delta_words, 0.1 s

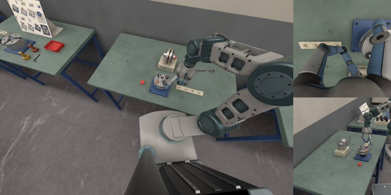R 224 553 375, 1 100 0, -46 0 89, 8, tips 0 -13 157, 103 0 153, 0 14 158, -102 0 153. Base. Camera 685, 0 91 42, 100 0 0

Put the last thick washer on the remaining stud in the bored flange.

R left 50 up 18 away 5 tipaway 0 close 8t500506497i500500500m500492496r500500500 B500500500
